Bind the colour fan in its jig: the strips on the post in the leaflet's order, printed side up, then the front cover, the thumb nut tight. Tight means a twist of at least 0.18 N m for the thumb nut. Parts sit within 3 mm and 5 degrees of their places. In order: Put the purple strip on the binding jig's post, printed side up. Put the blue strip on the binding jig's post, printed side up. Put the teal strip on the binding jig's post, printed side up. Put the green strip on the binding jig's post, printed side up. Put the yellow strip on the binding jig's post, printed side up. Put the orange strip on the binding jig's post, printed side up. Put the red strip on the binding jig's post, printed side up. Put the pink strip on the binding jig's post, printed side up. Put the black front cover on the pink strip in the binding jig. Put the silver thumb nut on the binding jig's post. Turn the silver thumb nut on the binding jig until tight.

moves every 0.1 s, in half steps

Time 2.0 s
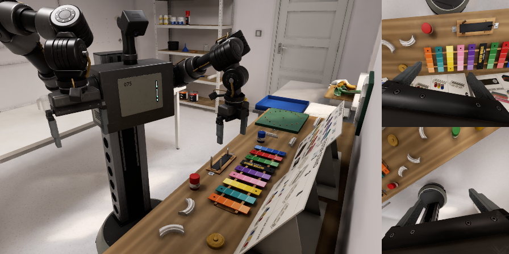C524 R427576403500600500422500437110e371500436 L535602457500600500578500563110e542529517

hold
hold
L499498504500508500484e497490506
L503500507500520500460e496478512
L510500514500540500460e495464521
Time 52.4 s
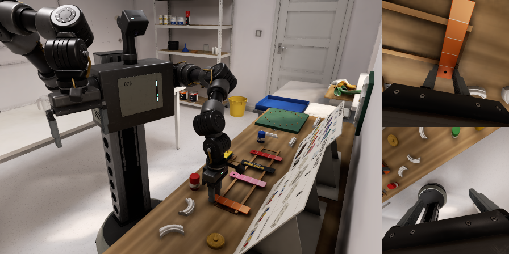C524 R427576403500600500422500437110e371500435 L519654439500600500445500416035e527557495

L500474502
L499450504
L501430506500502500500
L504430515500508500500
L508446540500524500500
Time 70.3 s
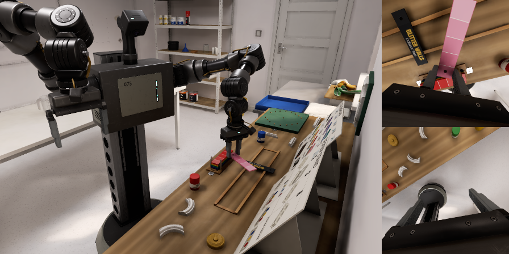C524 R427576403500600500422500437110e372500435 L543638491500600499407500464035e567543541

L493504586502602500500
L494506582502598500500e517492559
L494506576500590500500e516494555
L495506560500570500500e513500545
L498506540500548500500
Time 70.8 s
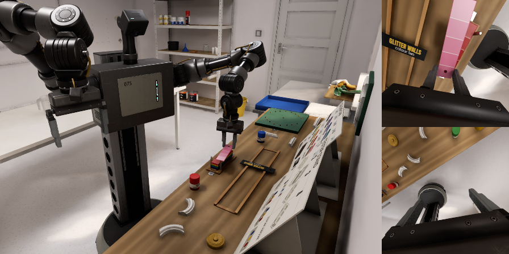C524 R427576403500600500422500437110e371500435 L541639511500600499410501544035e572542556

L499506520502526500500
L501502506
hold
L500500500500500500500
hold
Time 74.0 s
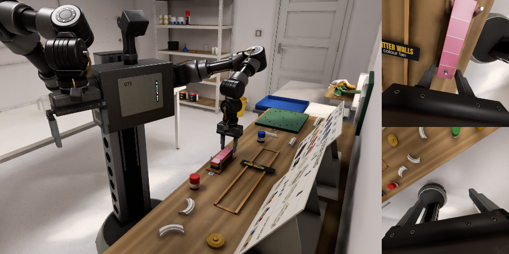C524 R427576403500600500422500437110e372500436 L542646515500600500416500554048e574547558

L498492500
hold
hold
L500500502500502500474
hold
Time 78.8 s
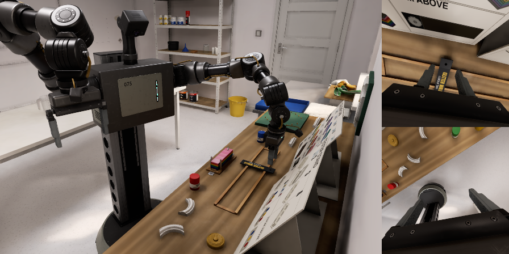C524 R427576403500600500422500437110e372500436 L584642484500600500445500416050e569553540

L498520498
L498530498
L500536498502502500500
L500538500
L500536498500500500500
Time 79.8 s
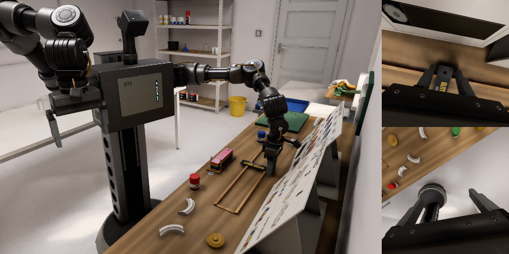C524 R427576403500600500422500437110e372500436 L584654483500600500445500417050e569560538

hold
hold
hold
hold
hold
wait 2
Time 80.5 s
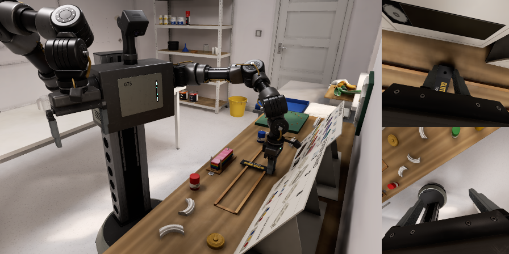C524 R427576403500600500422500437110e372500436 L584654483500600500445500417035e569561538

L500478502
L498454502
L494432501500496500500
L487430506500488500500
L466446525500464500500e508464538
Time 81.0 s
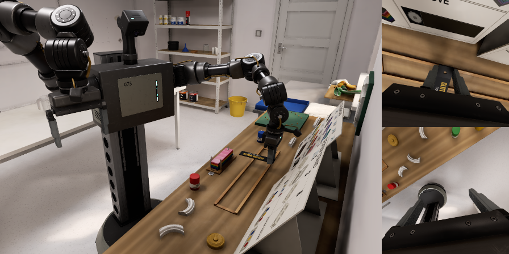C524 R427576403500600500422500437110e372500436 L582641484501600500451500413035e569553541

L442470546500438500500e516472555
L424490561500418502500e517482561
L415500568500410502500e517496559
L408500571502404502500e518506555
L408498573502402502500e513502548
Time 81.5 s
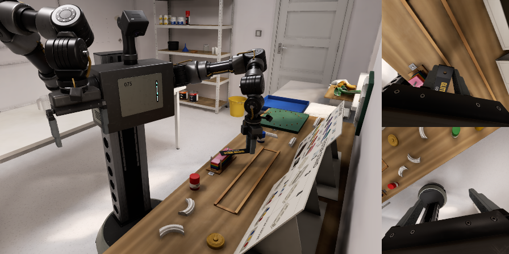C524 R427576403500600500422500437110e372500436 L561638501501600499526499403035e574550556

L410500571500402502500e504484537
L412504570500404502500e497470522
L424506557502422502500e497476510
L445510542502444502500e499494504
L468508525502466502500e502502502
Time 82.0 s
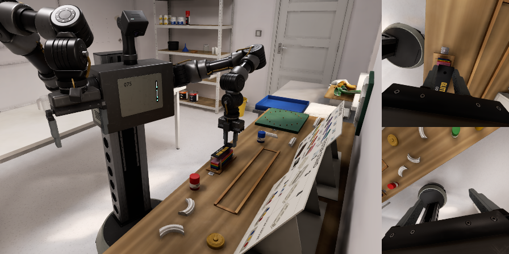C524 R426576403500600500422500437110e372500436 L543640516501600500581499442035e574546561

L486506510500484502500e502502500
hold
hold
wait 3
L500500500
L499500496
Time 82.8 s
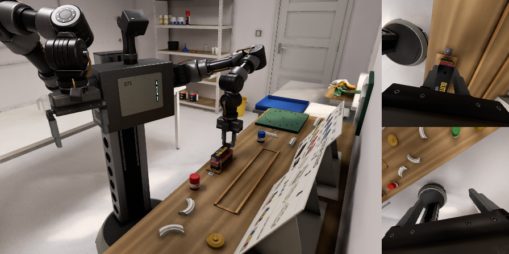C524 R427576403500600500422500437110e371500435 L542640516500600500583500445035e574546561

L497502493
L499506494
L500510498500498500500
L502512500
L500510500500500500500
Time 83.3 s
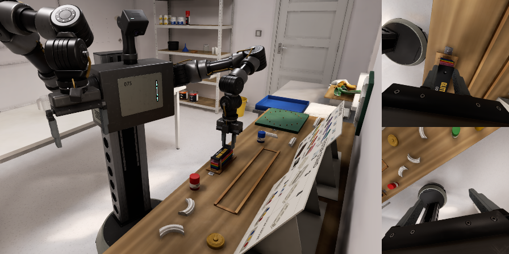C524 R427576403500600500422500437110e371500435 L542642515500600500584500446035e574547560

L500510498
L500508498
L500510500
L500510502
hold
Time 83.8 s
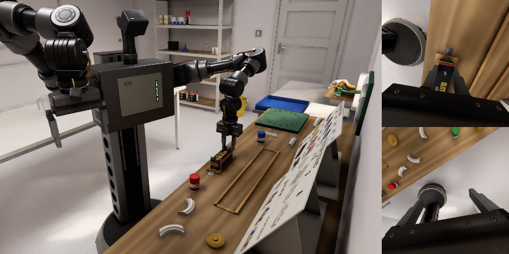C524 R427576403500600500422500437110e371500435 L542645515500600500584500445035e575549559

L500500500500500500514
L500498500500500500513
hold
hold
hold
hold
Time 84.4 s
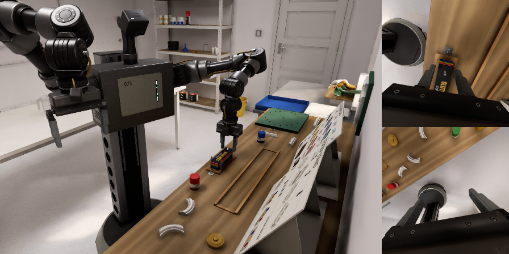C524 R427576403500600500422500437110e371500435 L542645515500600500584500445048e575549559

L500478500
L498456500
L498438498500498500500
L498434498500492500500
L500450500500470500500e490462515
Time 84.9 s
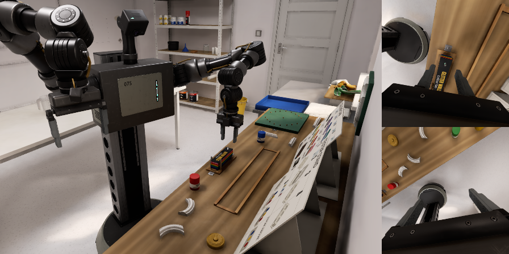C524 R427576403500600500422500437110e372500435 L542632515500600500586499449048e573542562

L502474500500446500500e493478509
L502492500502430500500e497492504
L502498500502430502500
L500500500500448500500
L500500500500472500500
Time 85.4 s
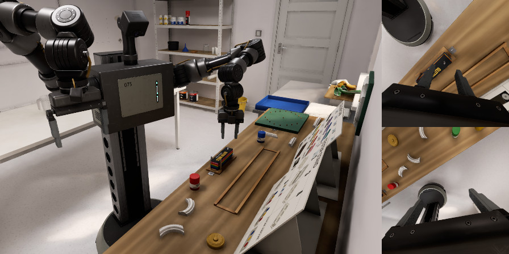C524 R427576403500600500422500437110e372500436 L542630515500600500600500500048e572539563

L500500500500490500500
hold
hold
B500500499
B500500494
B500500487
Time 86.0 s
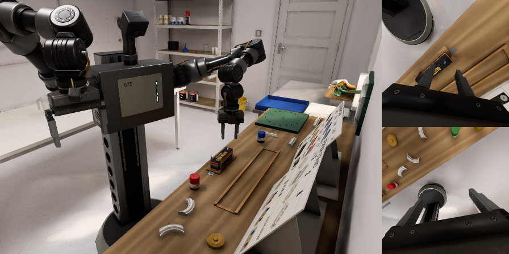C524 R425576403500600500422500438110e371500436 L542630514500600500600500501048e573540562

B500500479
L498500498 B500500472
R498500500 B500500464
B500500458
R498500500 B500500452
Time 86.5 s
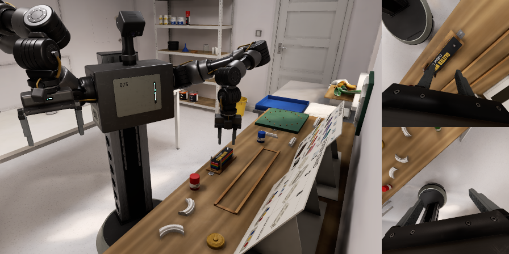C524 R406576404500600500415500448110e358500443 L536630499500600500599500489048e573540545

B500500447
R498500500 L498500500 B500500442
R498500502 B500500436
B500500431
L498498500 B499500427
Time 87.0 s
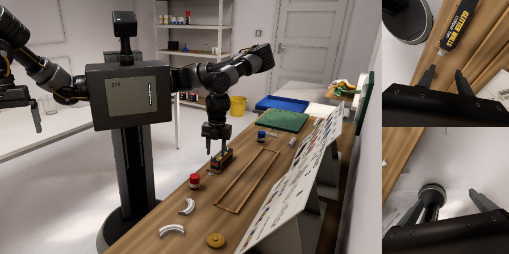C524 R372576411500600500405500469110e336500460 L521630474500600500594500466048e568540512

B499500423
R498498502 B500500420
L500500500 B500500417
B500500417
B500500415
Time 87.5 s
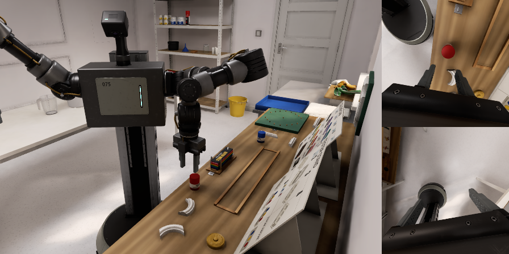C524 R333576433500600500400500499110e312500490 L493630448500600500580500440048e549540471

B500500414
B500500413
R500500502 B500500414
B499500415
B499500417
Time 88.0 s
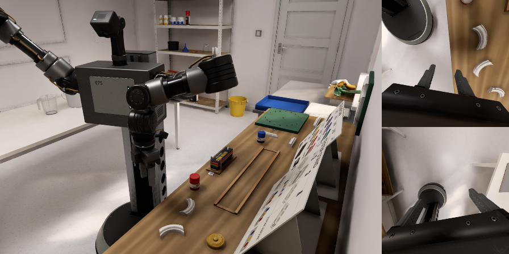C524 R300576467500600500405500530110e298500527 L457630432500600500557500418048e518540436

B500500419
B500500422
B500500427
B500500430
B500500434
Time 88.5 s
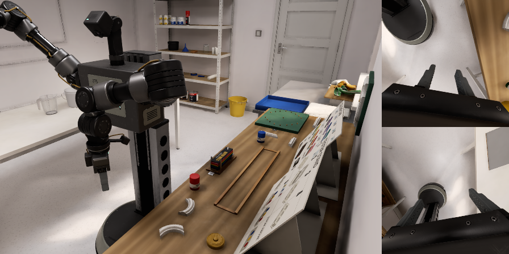C524 R282576504500600500417500555110e296500563 L423630427500600500532500405048e482540414

B500500440
B500500445
R500500498 B500500451
B500500457
L502500500 B500500463
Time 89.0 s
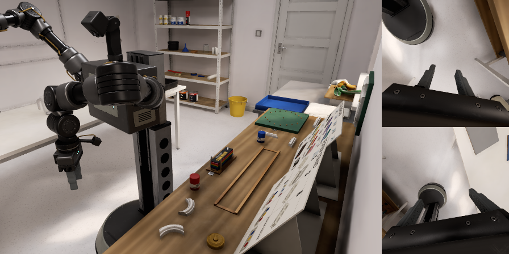C524 R275576529500600500427500569110e301500588 L402630429500600500515500401048e454540405

R502498498 B500500470
L502500498 B500500478
L502500498 B500500485
R501500496 L504500499 B499500492
B497500497
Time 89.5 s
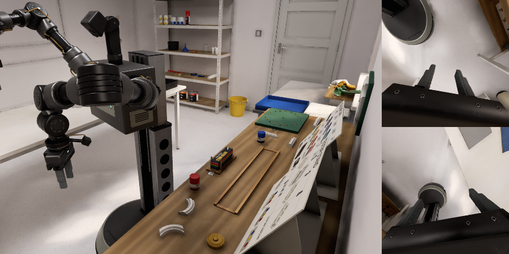C524 R274576540500600500433500574110e304500597 L393630431500600500508500400048e443540403

B492500500
B483500501
L502498502 B472500501
B463500500
B455500499
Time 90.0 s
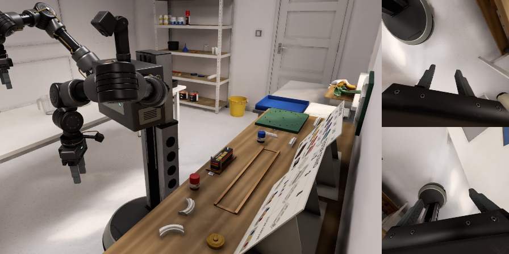C524 R282576546500600500432500574110e312500603 L401630438500600500508500400048e452540411

B448500499
B441500500
B438500500
B433500501
B430500501
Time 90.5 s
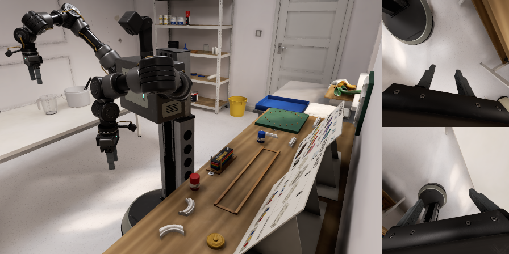C524 R308576570500600500432500574110e335500625 L427630462500600500508500400048e475540432

B429500501
B429500501
B430500501
B434500501
B439500500
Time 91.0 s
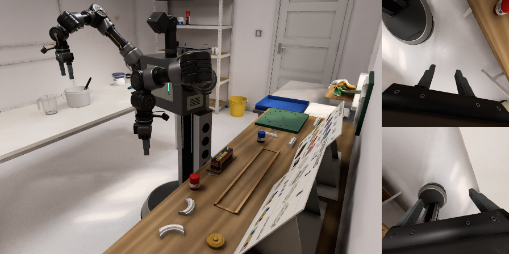C524 R336576595500600500432500574110e363500649 L455630487500600500508500400048e503540457

B445500500
B451500500
B459500501
B468500501
B476500500
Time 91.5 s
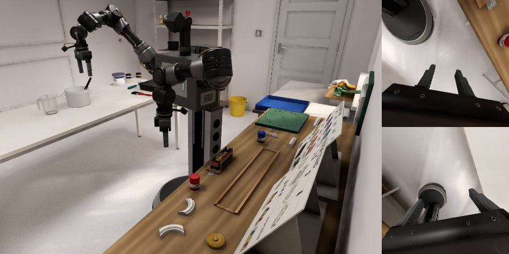C524 R352575610500600500432500573110e380500666 L472630502500600500508500400048e521540474

B485500500
B495500501
B500500506
B501500513
B500500522
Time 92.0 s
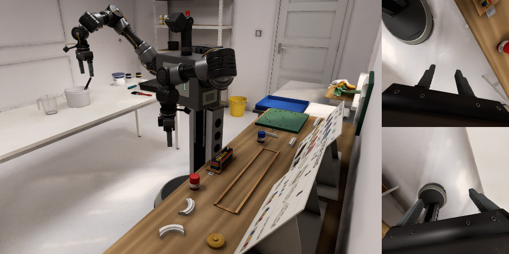C524 R353576608500600500430500572110e383500666 L475630502500600500511500401048e526540476

B500500530
L504498501 B500500538
R502500498 B500500544
R501500496 B500500551
L502500500 B500500557
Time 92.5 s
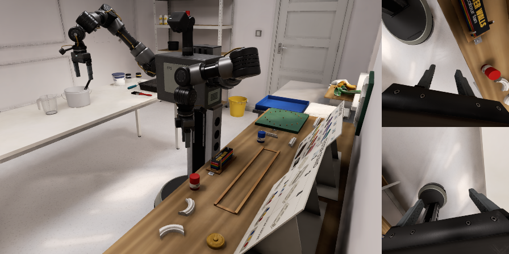C524 R358576584500600500420500560110e378500649 L495630500500600500526500404048e547540481

L504500501 B500500564
B500500569
R502500498 B500500573
L500500500500498500500 B500500577
B500500579
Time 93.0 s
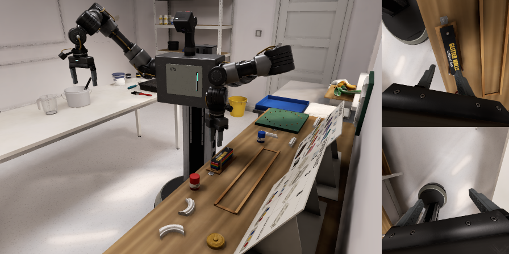C524 R374576548500600500407500537110e376500616 L529630503500600500551500414048e582540497

B500500583
B500500584
B500500586
B500500585
B500500584
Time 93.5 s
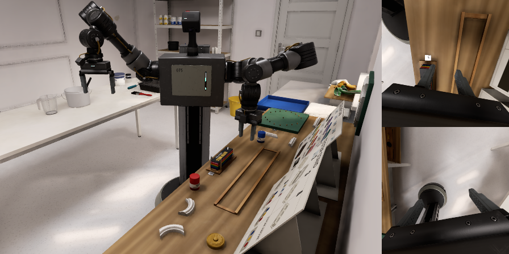C524 R404576512500600500400500506110e385500577 L565630517500600500575500434048e617540528

B500500583
B500500581
B500500578
B500500573
B500500569
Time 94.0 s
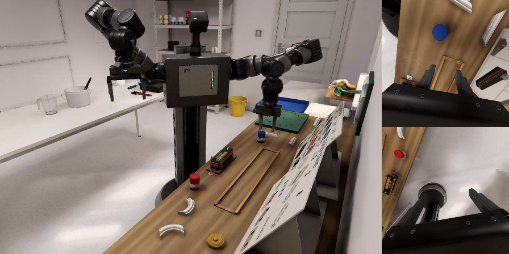C524 R441576489500600500403500478110e404500545 L593630539500600500591500459048e640540566

B500500563
B500500557
B500500551
R498500500 B500500545
B500500537
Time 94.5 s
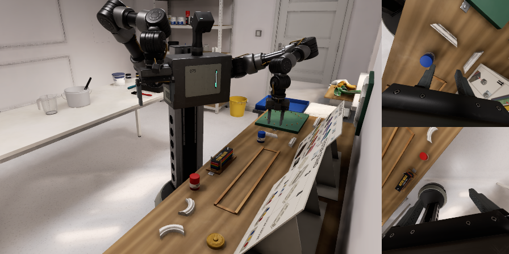C524 R466576480500600500408500460110e422500527 L607630557500600500597500476048e649540595

R496500499 B500500529
L498500498 B500500522
L498500498500502500500 B500500514
R498500502 L498500498
hold
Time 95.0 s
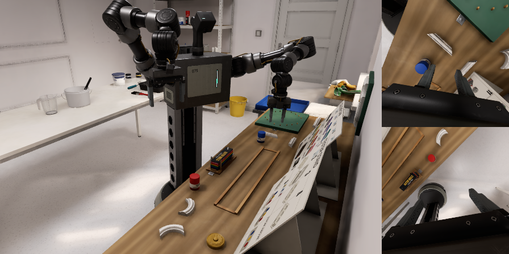C524 R476576478500600500411500454110e429500521 L612630564500600500598500482048e651540606

hold
hold
hold
hold
L514500504500496500503
L529498507500492500496
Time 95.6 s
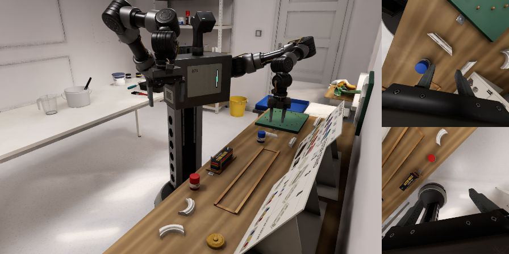C524 R476576478500600500411500454110e428500521 L612630564500600500598500483048e651540606

L559498509500484500500
L589498514500476500500e517496561
L617498516500468500500e517496573
L633498518500464500500e519510572
L640502525500462498500e520522568
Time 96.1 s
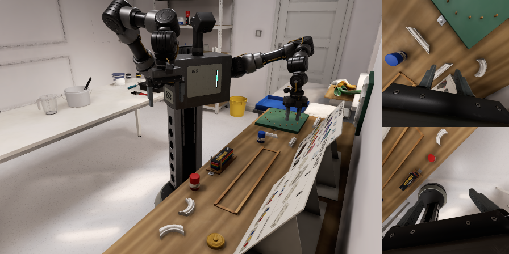C524 R476576478500600500411500454110e428500521 L637630568499600500600501506044e656542622

L641502530500462498500e516522557
L641502530500462498500e510520542
L640500523500462498500e507514521
L640498521500462498500e504510503
L638498521500462498500e500506484
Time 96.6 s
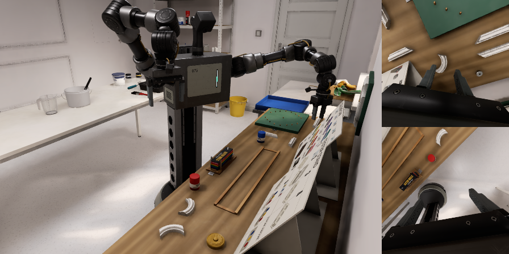C524 R476576478500600500411500454110e428500521 L674630574499600500592501540044e659546631

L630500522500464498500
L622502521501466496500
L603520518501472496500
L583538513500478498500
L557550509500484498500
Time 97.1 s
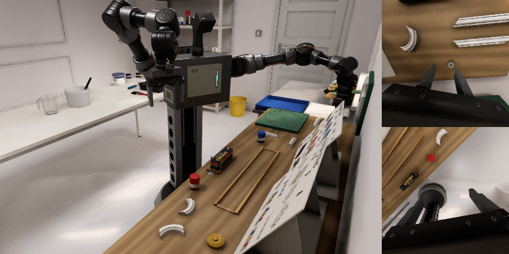C524 R476576478500600500411500454110e428500521 L703634579499600500577501563044e659552620

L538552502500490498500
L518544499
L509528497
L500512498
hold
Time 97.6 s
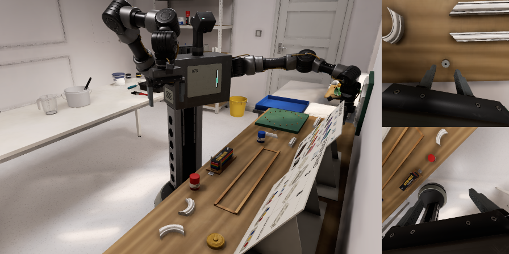C524 R476576478500600500411500454110e428500521 L708643580500600500574500567044e659559614

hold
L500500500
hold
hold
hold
